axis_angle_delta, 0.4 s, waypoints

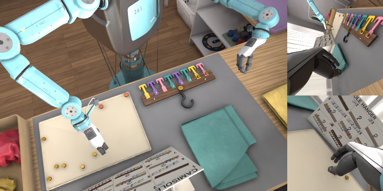R 339 -546 63, 0 0 -100, 95 -30 0, 22, tips 15 28 125, 24 65 125, 7 65 125. L 635 97 147, 44 -25 -86, 34 94 -10, 10, tips 15 -34 124, 21 -59 125, 4 -59 125. Base. Camera 651 -587 880, -34 35 -87, 77 63 -5

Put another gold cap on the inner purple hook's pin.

right position: -1.1 -4.7 -2.1; rotation: -0.50 -0.68 0.54 0.1; thumb: 0.0 0.0 0.0; index: 0.0 0.0 0.0; middle: 0.0 0.0 0.0
left position: 0.0 0.0 0.0; gripper: 1.0; thumb: 0.0 0.0 0.0; index: 0.0 0.0 0.0; middle: 0.0 0.0 0.0
base: 0.0 0.0 0.0
